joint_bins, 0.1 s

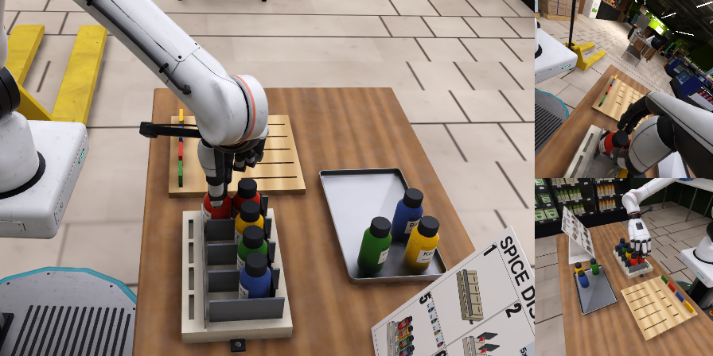R joints 27 17 105 5 95 -156, 494 -92 980, -2 1 -100, 3 100 1, 41, tips 22 35 177, 33 97 178, 9 97 177, -14 58 90, -31 56 80. Torso joints 505. Base. Camera 534 -839 1644, 5 76 -65, 100 -1 6

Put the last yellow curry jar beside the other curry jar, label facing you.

128 128 128 128 128 128 76 128 128 128 128 128 128 128 128 128 128 128 128 128 128 128 128 128 128 128
